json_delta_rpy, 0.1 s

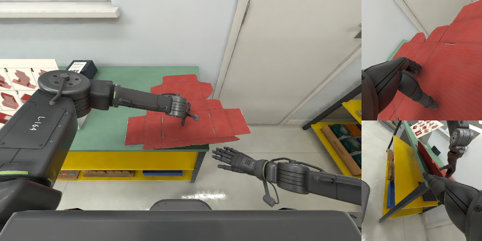R 277 -196 762, 9 13 -99, 61 78 16, 25, tips 47 87 63, 23 121 81, 3 129 86, -15 122 81, -33 103 71. L 526 -25 776, 1 0 -100, -96 29 -1, 81, tips 13 10 103, 18 -89 104, 3 -83 107, -11 -90 102, -24 -88 86. Base. Head 0 54. Camera 125 -2 1304, 58 0 -81, 0 -100 0

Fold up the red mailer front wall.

{"right": {"position": {"x": 0.0, "y": 4.2, "z": -0.9}, "rotation": {"roll": 0.4, "pitch": -0.2, "yaw": -0.3}, "grip": 0.32}, "left": {"position": {"x": 4.7, "y": -2.9, "z": 0.3}, "middle": {"middle_x": -0.1, "middle_y": -3.6, "middle_z": -0.3}}}
